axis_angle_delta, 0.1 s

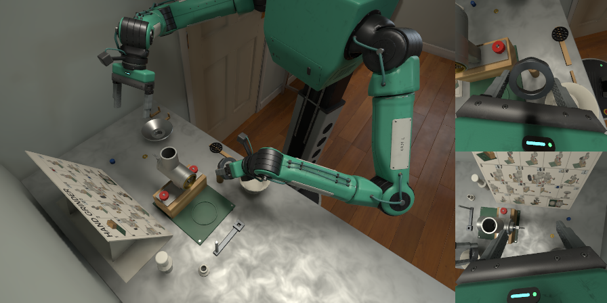R 671 -131 345, 40 22 -89, 50 -86 1, 93. L 467 92 129, 15 -65 -75, -96 7 -26, 80. Base. Camera 788 507 864, -38 -51 -77, -81 58 2

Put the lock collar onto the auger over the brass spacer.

right position: 0.1 0.0 -0.1; rotation: -0.70 0.67 -0.25 0.1
left position: 4.2 1.9 1.3; rotation: -0.95 0.10 0.28 21.3; gripper: 6.9
base: 0.0 0.0 0.0
